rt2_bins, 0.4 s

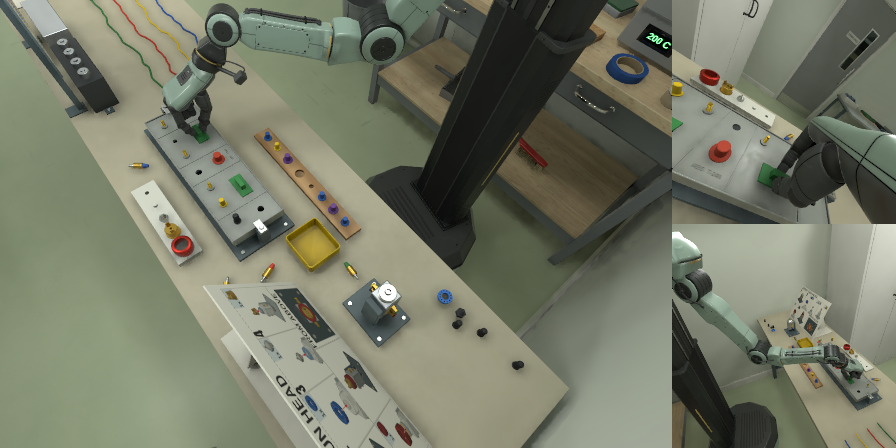R 741 -177 75, 5 0 -100, 100 6 5, 0, tips 19 44 149, 22 69 150, 8 54 76, -13 52 67. Camera 744 554 799, -24 -41 -88, -90 44 4

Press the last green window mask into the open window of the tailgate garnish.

0 127 128 119 128 127 128 254 128 128 128 128 128 128 128 128 128 128 128 128
